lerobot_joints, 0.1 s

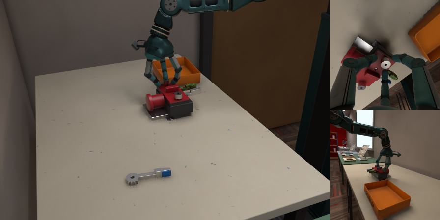R joints 18 23 63 18 -61 143, 513 -121 85, -17 -4 -98, -95 -25 17, 42, tips 0 -29 153, 25 14 153, -25 14 152. Torso joints 845. Base. Camera 782 850 535, -23 -84 -49, -96 28 -3
{"j1.pos": 17.7, "j2.pos": 23.0, "j3.pos": 62.8, "j4.pos": 17.8, "j5.pos": -61.0, "j6.pos": 142.6, "grip.pos": 28, "thumb_x.pos": 0.0, "thumb_y.pos": -29.4, "thumb_z.pos": 152.5, "index_x.pos": 25.0, "index_y.pos": 14.4, "index_z.pos": 152.6, "middle_x.pos": -25.1, "middle_y.pos": 14.5, "middle_z.pos": 152.3, "t1.pos": 844.6, "forward.pos": 0.0, "left.pos": 0.0, "turn_left.pos": 0.0}

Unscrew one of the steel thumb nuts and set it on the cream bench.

{"j1.pos": 17.8, "j2.pos": 22.8, "j3.pos": 62.9, "j4.pos": 18.6, "j5.pos": -61.4, "j6.pos": 140.7, "grip.pos": 13, "thumb_x.pos": 0.0, "thumb_y.pos": -17.4, "thumb_z.pos": 152.5, "index_x.pos": 15.0, "index_y.pos": 8.4, "index_z.pos": 152.6, "middle_x.pos": -15.1, "middle_y.pos": 8.5, "middle_z.pos": 152.3, "t1.pos": 844.5, "forward.pos": 0.1, "left.pos": 0.0, "turn_left.pos": 0.0}
